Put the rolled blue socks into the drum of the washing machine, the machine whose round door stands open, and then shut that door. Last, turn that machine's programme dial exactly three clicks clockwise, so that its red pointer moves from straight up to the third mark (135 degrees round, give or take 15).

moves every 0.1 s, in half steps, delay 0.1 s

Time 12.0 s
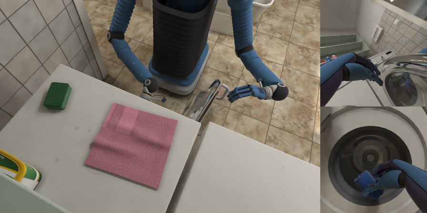C562 R473773361476583450464445425044t515512645i523571643m506570643r490569638e433752515 L592719377415550486549587508012t514472644i523445642m506445642r490444637e648760494

R454526403501500498500e512474429 L499496502
R452530405503500497500e514472426
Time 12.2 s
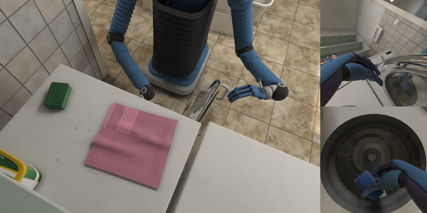C562 R468776351476584451463445425044t515512645i523571643m506570643r490569638e434749507 L592718377415550486549587508012t514472644i523445642m506445642r490444637e647760494

R453530409505500497500e515470426
R455534417505500497500e518470429
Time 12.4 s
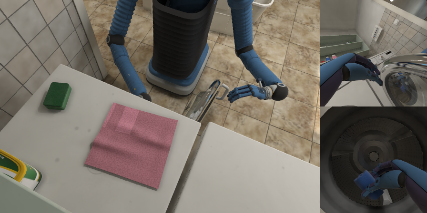C562 R463780341477585453463447424044t515512645i523571643m506570643r490569638e435746500 L592719377415550486549587508012t514472644i523445642m506445642r490444637e647760494

R463542423507498496500e523470432
R468550434511500495500e528470433
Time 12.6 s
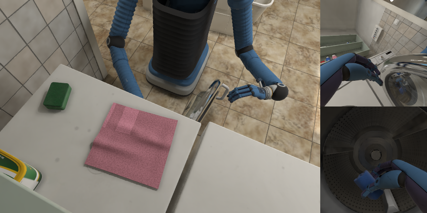C562 R459784332478586455462450422044t515512645i523571643m506570643r490569638e436743492 L592719377415550486549587508012t514472644i523445642m506445642r490444637e647760494

R476550442513500494500e532470434
R482558449513500493500e538468434
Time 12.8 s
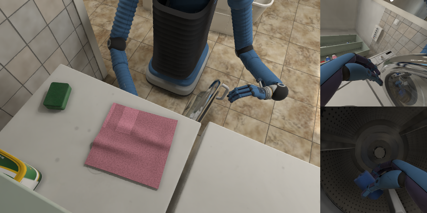C562 R456790325480589459461454420044t515512645i523571643m506570643r490569638e439740485 L592719377415550486549587508012t514472644i523445642m506445642r490444637e647760494

R488564454514500492500e544466432
R491564459516500492500e549460429
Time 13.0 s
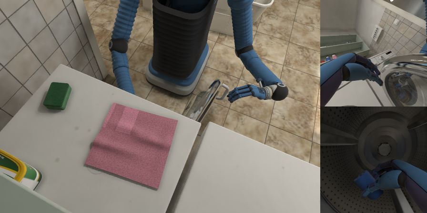C562 R454797320482591463460459418044t515512645i523571643m506570643r490569638e442736479 L592719377415550486549587508012t514472644i523445642m506445642r490444637e648760494

R492562461516500492500
R489552468513500493500t500519501m499495499r500496500
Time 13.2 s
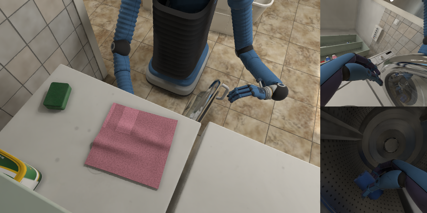C562 R454805316485594469459466415044t515512645i523571643m506570643r490569638e447733471 L592719377415550486549587508012t514472644i523445642m506445642r490444637e648760494

R491542475511500495500e547452436
R494528485507500496500e534456448
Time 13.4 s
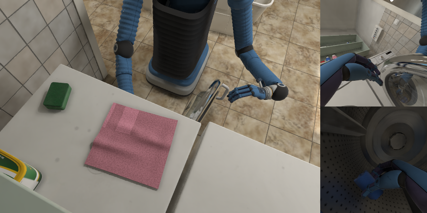C562 R453811312487596474458471414044t515512645i523571643m506570643r490569639e453728464 L592719377415550486549587508012t514472644i523445642m506445642r490444637e647760494

R497512490503500497500e527466462
R498502499r500494499e519480478
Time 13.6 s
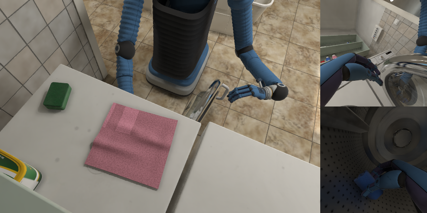C562 R452814311488596476458473413044t515512645i523571643m505570643r490569639e456723459 L592719377415550486549587508012t514472644i523445642m506445642r490444637e648760494

Re513490488
hold
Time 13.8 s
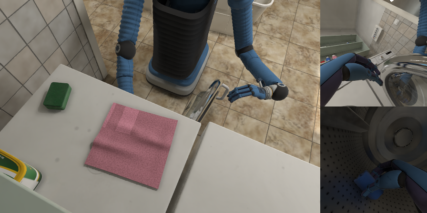C562 R452814310489597476458474413043t515512645i523571643m505570643r489569639e457722457 L592719377414550486549587508012t514472644i523445642m506445642r490444637e647759494

hold
R501498502t500509501i499493498m500497499r500497499
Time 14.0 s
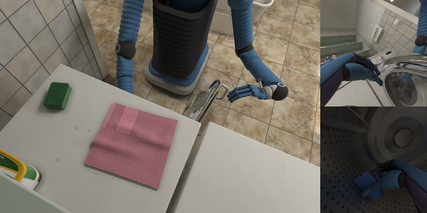C562 R452814310489597476458474413043t515512645i523571643m505570643r489569639e457721457 L592719377415550486549587508012t514472644i523445642m506445642r490444637e647759494

R501496502500500500500t500499500i500500501m500500501r500499500e504492491
R501494502i500501500m500501500r500501500e499490490
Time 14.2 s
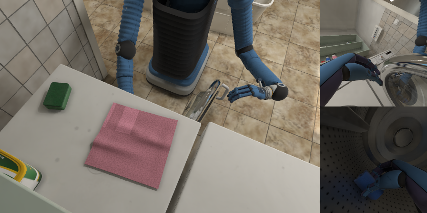C562 R452814310489597476458474413044t515511645i523571643m505570643r489569639e457721457 L592719377415550486549587508012t514472644i523445642m506445642r490444637e647759494

R498492501r500501500e500490492
R498492501t500501500i500500499m500501499r500501500e507494494
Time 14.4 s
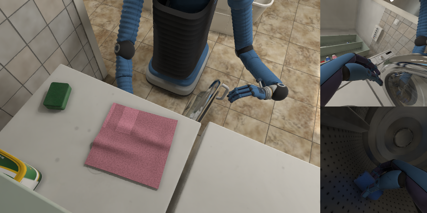C562 R452814310488597477458474413049t515509644i523573644m505572644r489570639e456721457 L592719377415550486549587508012t514472644i523445642m506445642r490444637e647760494

R499490502t500501500i500500499m500501499r500501500e508500498
R502484508498500501500t500497500i500504499m500505499r500505500e498508509
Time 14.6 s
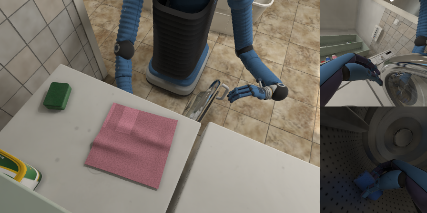C562 R452813310489597477458474413051t515508644i523574643m505573644r489572639e455720457 L592719377415550486549587508012t514472644i523445642m506445642r490444637e647760494

R501474512494500502500t500493499i500508499m500510499r500511498
R506458523491500504500t500488498i500511499m500512499r501514498
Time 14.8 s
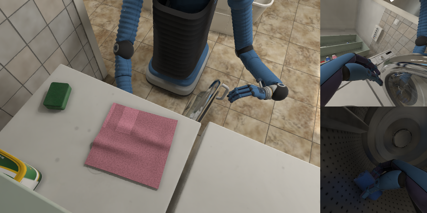C562 R452812311488596476458473413056t515506644i523577643m505576643r489575639e454722458 L592719377414550486549587508012t514472644i523445642m506445642r490444637e647760494

R510442537487500506500t500488497i500510499m501510499r500512499
R512428546484500508500t500489498i500509500m501508500r500509500
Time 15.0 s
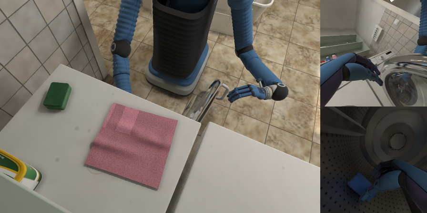C562 R453807313486595472459469414071t515498643i523585642m505585642r490585638e449725463 L592719377414550486549587508012t514472644i523445642m506445642r490444637e647760494

R516420554480500509500t500492501i500508500m500508500r500508500
R520420559480500509500t500495502e448534570
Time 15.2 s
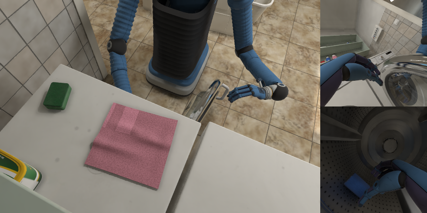C562 R454799318483593466460462417083t515492642i523590642m506590642r489590638e442729470 L592719377414550486549587508012t514472644i523445642m506445642r490444637e647760494

R519424563482500509500i500502500e451528565
R523428571486502508500t500499500e461526562
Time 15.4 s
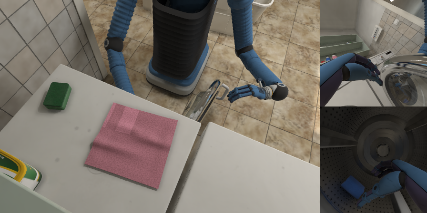C562 R456791324480589459461455420090t515489644i523594642m506594642r490594638e436733478 L592719377414550486549587508012t514472644i523445642m506445642r490444637e647760494

R529438579487502506500e469528564
R531444585489502505500e474528565
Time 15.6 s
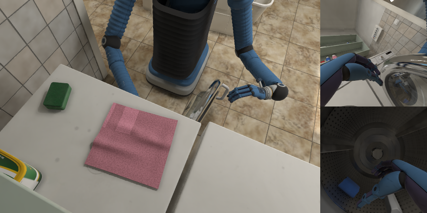C562 R458783332477586455462450423090t515488643i523594642m506594642r490594638e431736485 L592719377414550486549587508012t514472644i523445642m506445642r490444637e647760494

R532454591493502506500e478526564
R533460595495504505500e484526564
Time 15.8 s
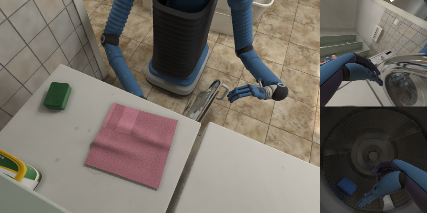C562 R461778340476584452462446425090t515489643i523594642m506594642r490594638e428739493 L592719377414550486549587508012t514472644i523445642m506445642r490444637e647760494

R534462599495504503500e486524564
R535462600495504503500e490524563
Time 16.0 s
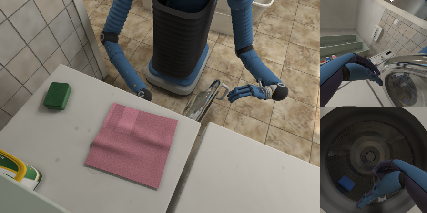C562 R465774350474583451462444426090t515489643i523594642m506594642r490594638e426741500 L592719377414550486549587508012t514472644i523445642m506445642r490444637e647760494

R534460597495506503500e493522558
R529452587495506503500e496518547
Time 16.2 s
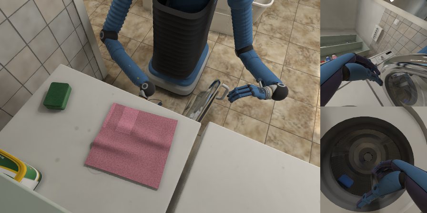C562 R468770361472582449461442428090t515489643i523594642m506594642r490594638e424744507 L592719377414550486549587508012t514472644i523445642m506445642r490444637e647760494

R527444578495508505500e497514536
R519432563495508505500e500508523
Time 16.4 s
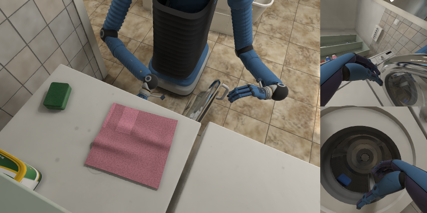C562 R471765370470580448461440430090t515489643i523594642m506594642r490594638e423746513 L592719377414550486549587508012t514472644i523445642m506445642r490444637e647760494

R513420550495510505500e503504510
R508410537495512505500e506500492
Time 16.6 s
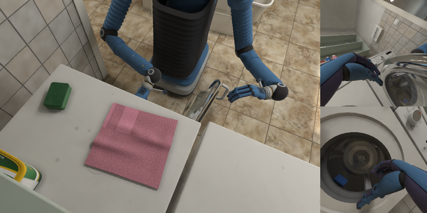C562 R473757376467578448460438433090t515489643i523594642m506594642r490594638e423747515 L592719377414550486549587508012t514472644i523445642m506445642r490444637e647760494

R505404526495514505500e511498479
R498396515495514505500e512494466
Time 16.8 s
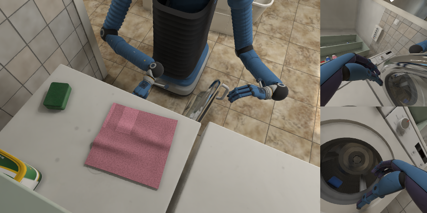C562 R473748379463577448458436436090t515489643i523594642m506594642r490594638e423747515 L592719377414550486549587508012t514472644i523445642m506445642r490444637e647760494

R493390512493514506500e510490460
R492388510494516508500e511488454
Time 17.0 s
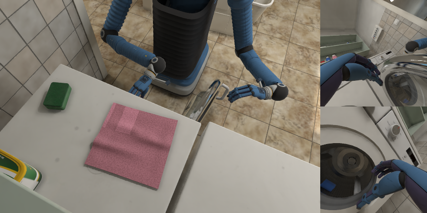C562 R473737381459575448456434439090t515489643i523594642m506594642r490594638e424746512 L592719377414550486549587508012t514472644i523445642m506445642r490444637e647760494

R492386510494516508500e513484449
R492386508493514506500e512480445
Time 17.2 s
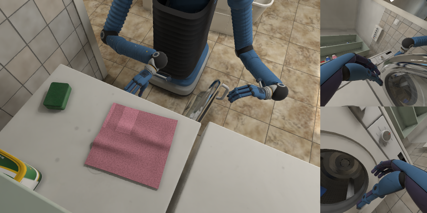C562 R472725382454573449454431443090t515489643i523594642m506594642r490594638e425745508 L592719377414550486549587508012t514472644i523445642m506445642r490444637e647760494

R492388508493514506500e510478444
R494390508493516506500e520480441
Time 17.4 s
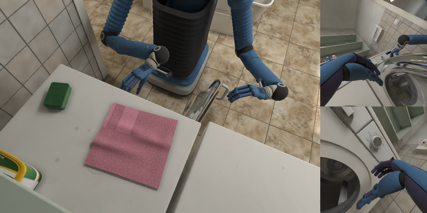C562 R470714383451571449453429447090t515489643i523594642m506594642r490594638e426743503 L592719377414550486549587508012t514472644i523445642m506445642r490444637e647760494

R494388508493516506500e551500451
R492388508496514507500e565508456
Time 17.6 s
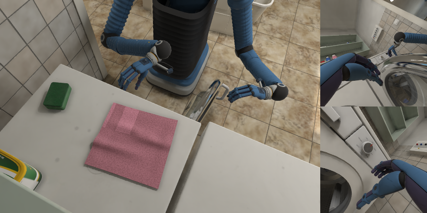C562 R470702383446568450452427452090t515489643i523594642m506594642r490594638e427741496 L592719377414550486549587508012t514472644i523445642m506445642r490444637e647760494

R492392510496514507500e546492447
R494386510493516506500e521466432
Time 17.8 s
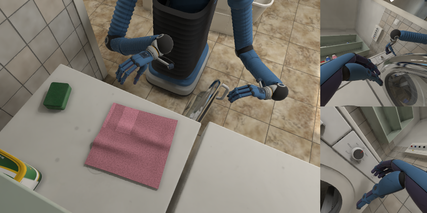C562 R469691384442567453451425455090t515489643i523594642m506594642r490594638e434742492 L592719377414550486549587508012t514472644i523445642m506445642r490444637e647760494

R496384509491516506500e514452426
R496384507494516508500e512448427
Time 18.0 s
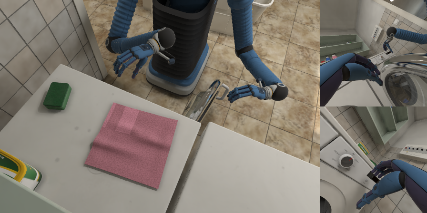C562 R468679385438564454450423460090t515489643i523594642m506594642r490594638e437738485 L592719377414550486549587508012t514472644i523445642m506445642r490444637e647760494

R494390508494514508500e510446427
R494392508493514506500e529458437
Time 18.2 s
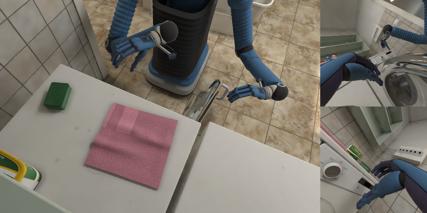C562 R467667386434561456450421464090t515489643i523594642m506594642r490594638e438733477 L592719377414550486549587508012t514472644i523445642m506445642r490444637e647759494

R496400507495514505500e548472446
R498422507495510503500
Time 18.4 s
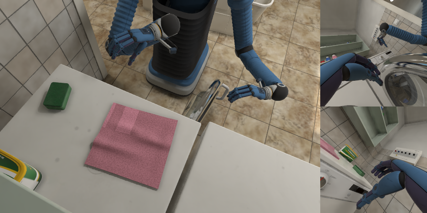C562 R467656386431559458450419469090t515489643i523594642m506594642r490594638e440728470 L592719377415550486549587508012t514472644i523445642m506445642r490444637e647760494

R497452505497506503500
R497476503
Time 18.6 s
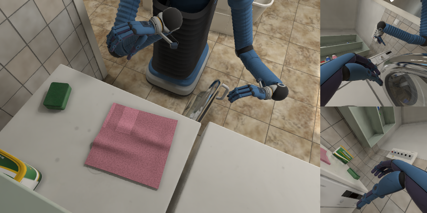C562 R466649387429558460450418472090t515489643i523594642m506594642r490594638e445725465 L592719377414550486549587508012t514472644i523445642m506445642r490444637e647759494

hold
hold
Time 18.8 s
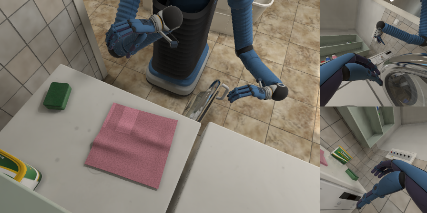C562 R466647387429558460450418472090t515489643i523594642m506594642r490594638e445724464 L592719377415550486549587508012t514472644i523445642m506445642r490444637e647760494

hold
Le521492501
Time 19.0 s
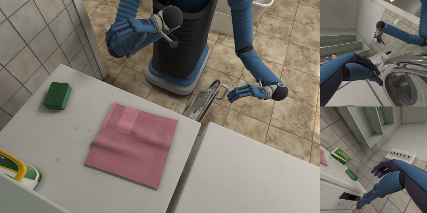C562 R466647387429557460450418472090t515489643i523594642m506594642r490594638e445723463 L592719377415550486549587508012t514472644i523445642m506445642r490444637e647760494

Le555476506
Le581462510
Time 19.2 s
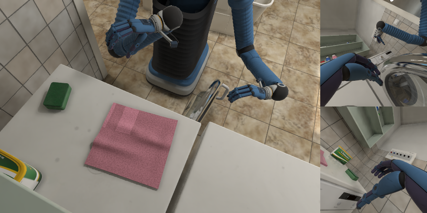C562 R466647387429557460450418472090t515489643i523594642m506594642r490594638e445724463 L592719377415550486549587508012t514472644i523445642m506445642r490444637e649759494

Le587454508
Le584450507
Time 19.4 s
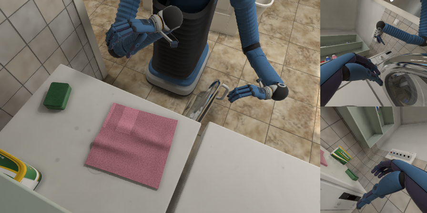C562 R466647387429557460450418472090t515489643i523594642m506594642r490594638e445724463 L592719377415550486549587508012t514472644i523445642m506445642r490444637e658755495

L501496502e582448503
Le579446500
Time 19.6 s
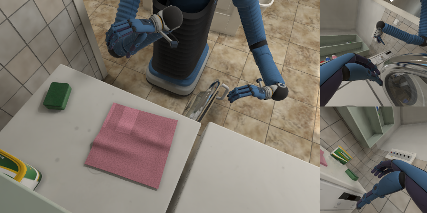C562 R466647387429557460450418472090t515489643i523594642m506594642r490594638e445724463 L592719377415550486549587508012t514472644i523445642m506445642r490444637e667750496

Le574444497
Le570442492
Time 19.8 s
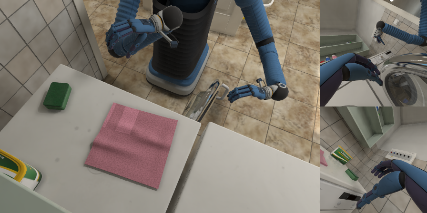C562 R466647387429557460450418472090t515489643i523594642m506594642r490594638e445724464 L592719377415550486549587508012t514472644i523445642m506445642r490444637e676744496

Le566442491
Le563440488
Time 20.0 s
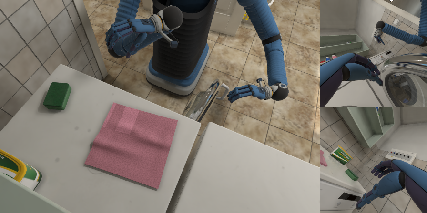C562 R466647387429557460450418472090t515489643i523594642m506594642r490594638e445723464 L592719377415550486549587508012t514472644i523445642m506445642r490444637e683737496

Le558438485
Le556438483
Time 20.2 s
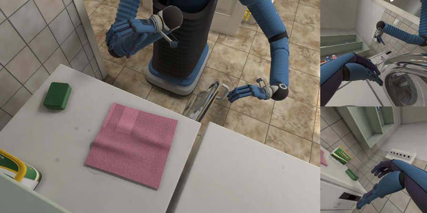C562 R466647387429557460450418472090t515489643i523594642m506594642r490594638e445724463 L592719377415550486549587508012t514472644i523445642m506445642r490444637e690731495

Le551440480
L495496503e537454484
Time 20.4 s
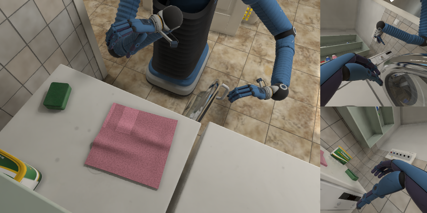C562 R466647387429557460450418472090t515489643i523594642m506594642r490594638e445723464 L592719377415550486549587508012t514472644i523445642m506445642r490444637e696724493

L481496513e505492497
R499496502 L463498524e474534511
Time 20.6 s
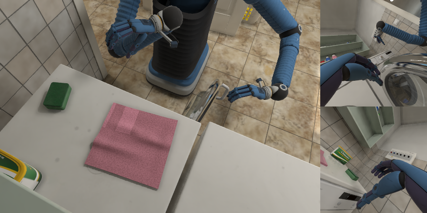C562 R466647387429557460450418472090t515489643i523594642m506594642r490594638e445724463 L591719377415550486549587508012t514472644i523445642m506445642r490444637e701718492

L446498537e462548520
L437496544500498500500e475532521
